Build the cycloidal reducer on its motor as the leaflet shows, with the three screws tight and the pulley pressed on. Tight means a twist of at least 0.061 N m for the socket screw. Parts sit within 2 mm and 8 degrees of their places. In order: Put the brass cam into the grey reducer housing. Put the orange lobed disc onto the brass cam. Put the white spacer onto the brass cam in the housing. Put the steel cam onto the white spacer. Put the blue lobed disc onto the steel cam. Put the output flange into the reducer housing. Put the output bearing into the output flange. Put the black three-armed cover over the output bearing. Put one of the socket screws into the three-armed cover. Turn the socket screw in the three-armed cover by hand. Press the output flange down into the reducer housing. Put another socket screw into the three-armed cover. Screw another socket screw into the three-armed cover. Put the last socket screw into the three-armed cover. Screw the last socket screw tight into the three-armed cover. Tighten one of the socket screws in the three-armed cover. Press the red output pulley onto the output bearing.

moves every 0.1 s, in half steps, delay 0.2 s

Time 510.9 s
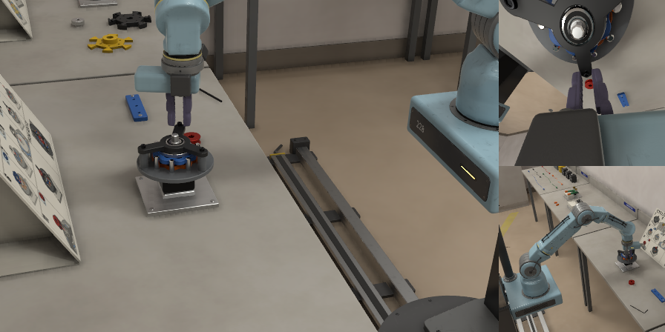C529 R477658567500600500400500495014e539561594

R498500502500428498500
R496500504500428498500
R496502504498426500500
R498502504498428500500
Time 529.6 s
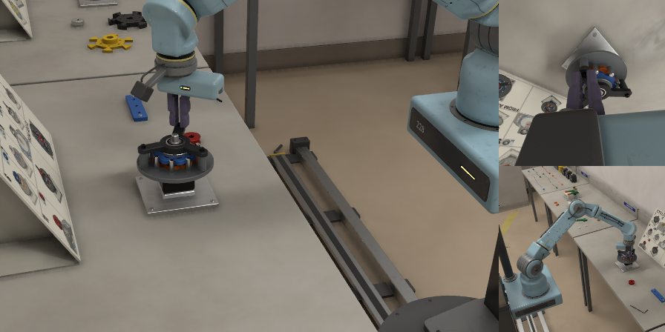C529 R474658567500600500589500455007e546570557

R500500502500572502500
R500500502500572502500
R500500502500572500500
R500500502500574500500
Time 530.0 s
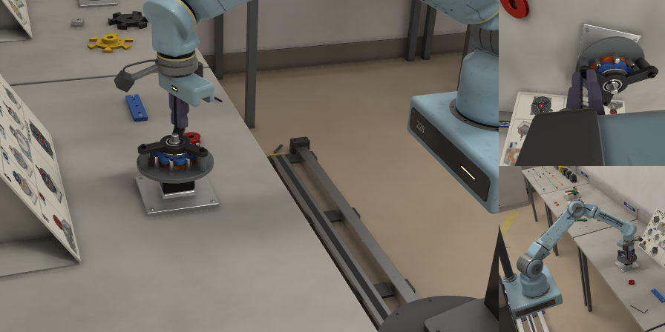C529 R474658567501600500552500415007e547574552

R500500502502568500500
R500500502502540500500
R500500502500514502500
hold
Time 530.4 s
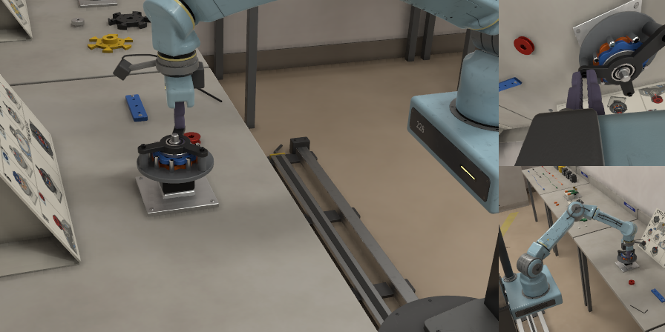C529 R475658568501600501509500400007e548578547

hold
hold
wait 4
R498500502500498500507
hold
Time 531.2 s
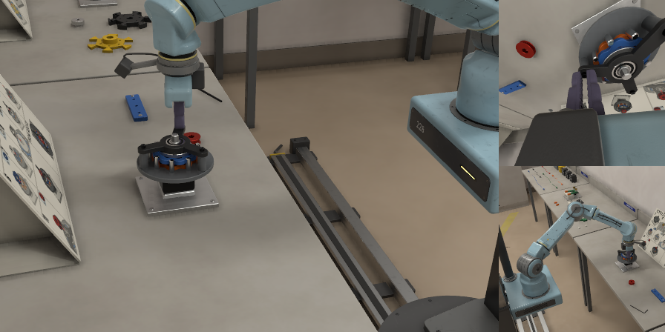C529 R475658568501600500508500400007e548578547

R500500500
hold
hold
R500500502
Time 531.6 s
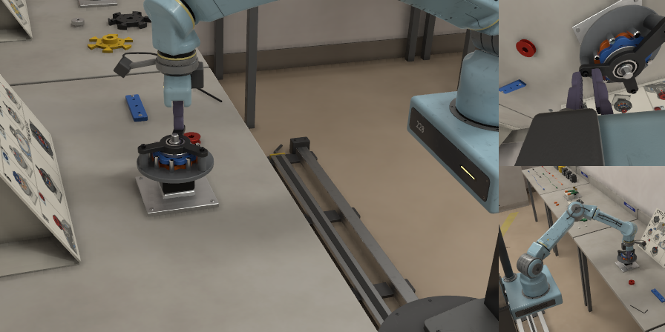C529 R474658568501600500508500400014e548578548

R500500506500496500500
R498500504500472500500
R496500500500444500500
R496498500502430500500
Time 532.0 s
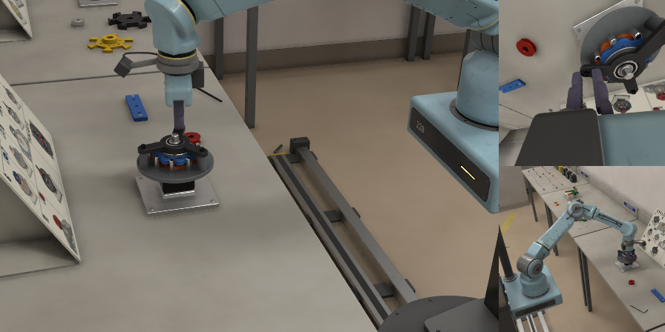C529 R474658568501600500517500402014e548577549

R496498498500428500500
R496500498500428500500
R496500498500428500500
R498500498500428500500
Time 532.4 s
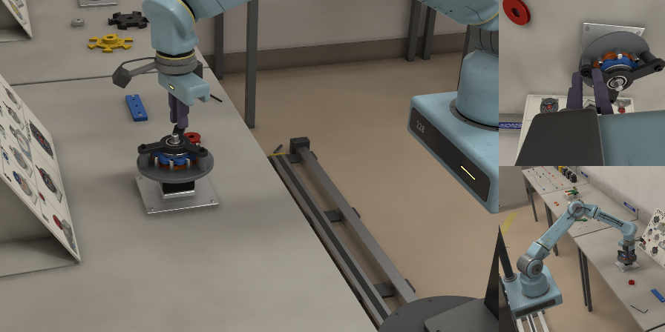C529 R474658568500600501566501425014e547573554

R498500496500428500500
R498500496500428500500
R500500496500428498500
R500498496500428500500
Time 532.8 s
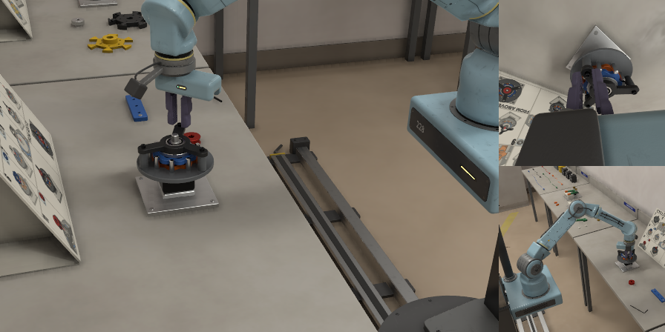C529 R473658567499600501594501465014e546570558

R500498496500426500500
R500500496500428500500
R500502496500428500500
R502500496500428500500
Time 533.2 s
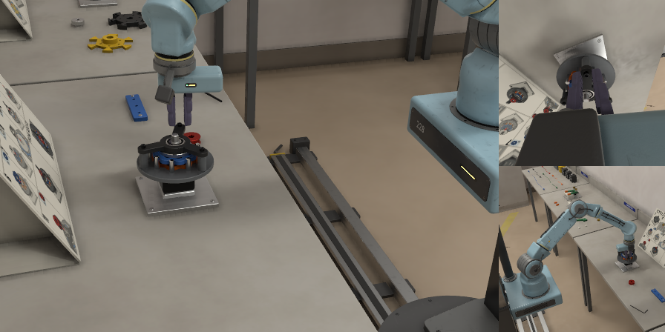C529 R473658566499600501598500520014e545567564

R504500496500428500500
R502500496500428500500
R504500498500428500500
R504500498502428500500
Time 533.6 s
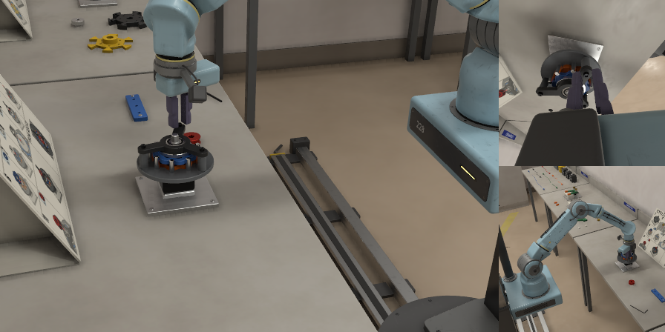C529 R474658566499600500573501569014e544565569

R504500498500428500500
R502500498500428500500
R504500502500428500500
R504500500500428500500
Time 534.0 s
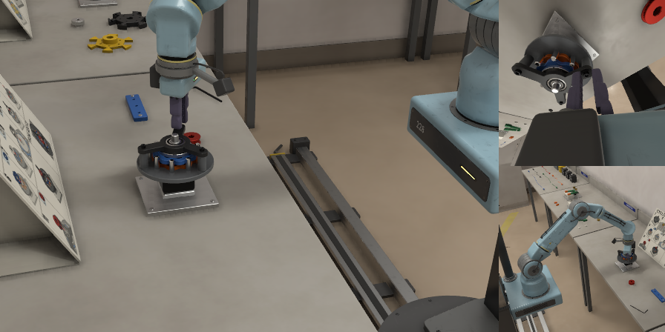C529 R475658565499600500525501597014e543563574

R504500500500428500500
R504500500500426500500
R504500500500428500500
R504500502500428500500
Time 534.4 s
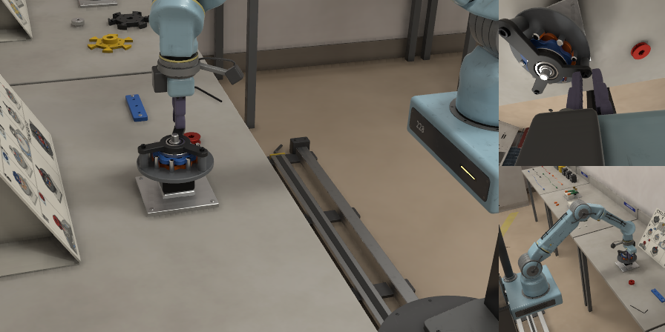C529 R476658565500600499470500595014e542562580

R504500502500428500500
R502500504500428500500
R502500504500430500500
R502500504500430500500
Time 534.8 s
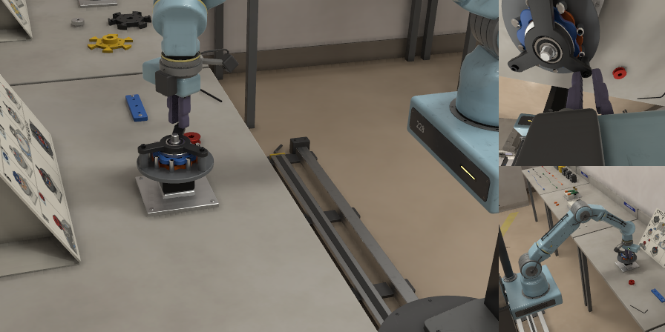C529 R476658566500600499424500565014e541561586

R502500504500428500500
R500500504498426500500
R500500504498428500500
R500500504500428500500
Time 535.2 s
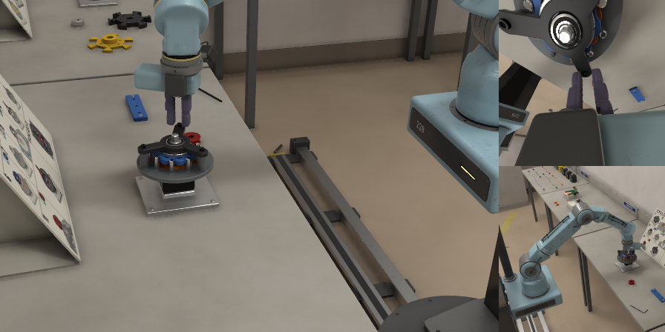C529 R476658567500600500401500515014e540561591

R500500504500428500500
R498500504500428500500
R498498504500430500500
R498500502500454500500
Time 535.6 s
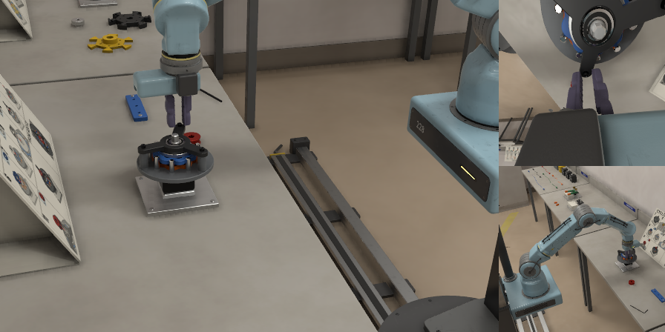C529 R476658568501600499408501461014e538563597

R500500502
hold
hold
hold
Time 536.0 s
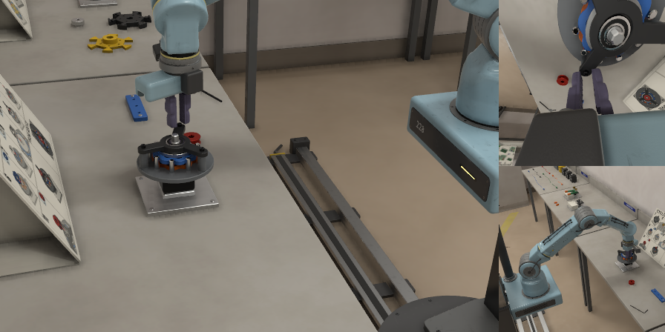C529 R476658568501600500422501437014e537564600

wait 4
R500502498
R498504496500500500486
hold
R500500498
hold
